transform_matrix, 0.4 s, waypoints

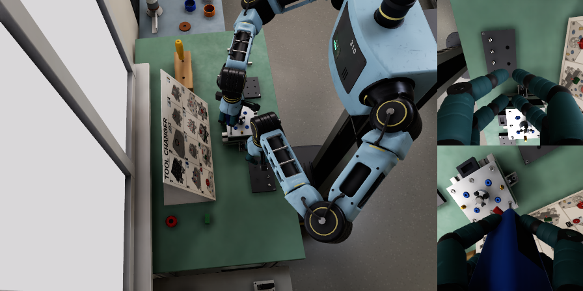R 418 0 1059, 1 -2 -100, 43 90 -2, 18, tips 20 -16 129, 19 18 130, -19 16 130, -19 -17 130. L 340 147 1034, 0 0 -100, 100 -7 0, 3, tips 19 10 131, 19 -10 131, -19 -9 131, -19 10 131. Base. Camera 482 577 2106, -1 -41 -91, -100 8 -2
right matrix: -0.901 0.434 0.010 0.418 0.434 0.901 -0.024 0.000 -0.019 -0.017 -1.000 1.059; gripper: 0.018; thumb: 0.020 -0.016 0.129; index: 0.019 0.018 0.130; middle: -0.019 0.016 0.130; ring: -0.019 -0.017 0.130
left matrix: 0.066 0.998 0.001 0.340 0.998 -0.066 0.005 0.147 0.005 0.001 -1.000 1.034; gripper: 0.003; thumb: 0.019 0.010 0.131; index: 0.019 -0.010 0.131; middle: -0.019 -0.009 0.131; ring: -0.019 0.010 0.131
base: 0.000 0.000 0.000

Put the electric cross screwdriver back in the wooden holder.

right matrix: -0.899 0.438 0.009 0.418 0.438 0.899 -0.025 -0.001 -0.019 -0.018 -1.000 1.056; gripper: 0.003; thumb: 0.018 0.009 0.116; index: 0.019 -0.021 0.105; middle: -0.019 -0.021 0.105; ring: -0.017 0.022 0.104
left matrix: 0.067 0.998 0.001 0.340 0.998 -0.067 0.005 0.147 0.005 0.000 -1.000 1.034; thumb: 0.019 0.010 0.130; index: 0.019 -0.009 0.131
